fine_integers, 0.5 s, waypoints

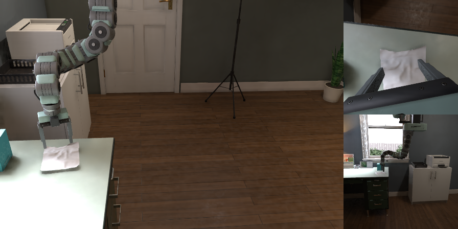R 527 -174 801, 2 0 -100, -38 93 -1, 94. Base. Camera 1656 231 1565, -87 6 -49, 5 100 2
52666,-17438,80125,-5968,30651,-28,9403,0,0,0

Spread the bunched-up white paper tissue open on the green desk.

61720,-18212,81275,-13439,27802,-1050,2999,-12,6,-1
